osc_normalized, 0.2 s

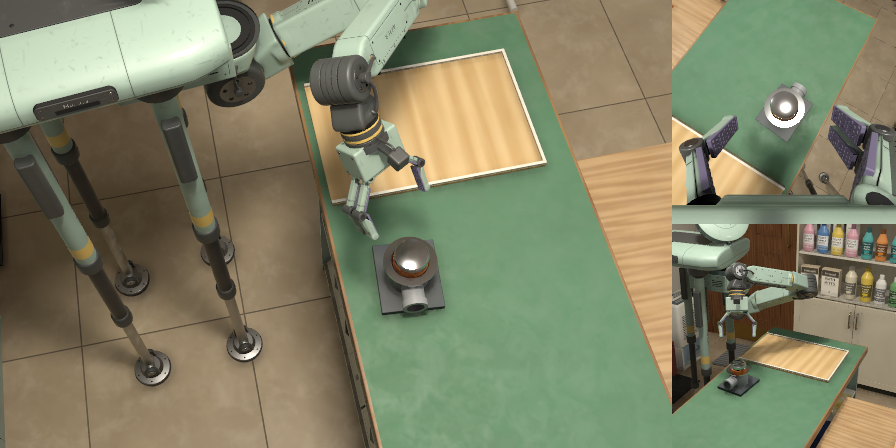R 403 -400 193, 22 -48 -85, -91 -41 0, 110. Camera 119 -1011 1423, 13 44 -89, 95 -31 -1

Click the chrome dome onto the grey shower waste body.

done
